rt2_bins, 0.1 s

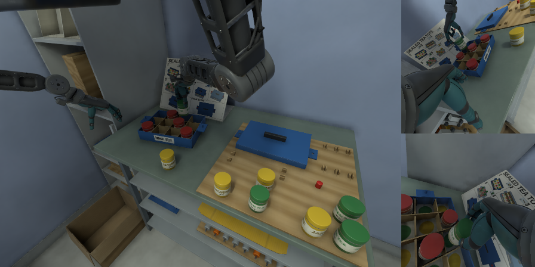R 513 -41 136, 0 0 -100, 75 66 0, 48, tips 15 14 124, 24 77 125, 6 77 125, -10 42 56. L 303 246 114, 0 0 -100, -71 71 0, 96, tips 15 12 123, 21 -106 124, 4 -106 125, -13 -107 122. Base. Camera -242 -350 532, 77 23 -59, 26 -97 -5

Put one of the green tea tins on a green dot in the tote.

0 128 128 125 127 127 128 168 128 128 128 128 128 128 128 128 128 128 128 128 128 128 128 128 128 128 0 128 128 128 128 128 128 128 128 128 128 128 128 128 128 128
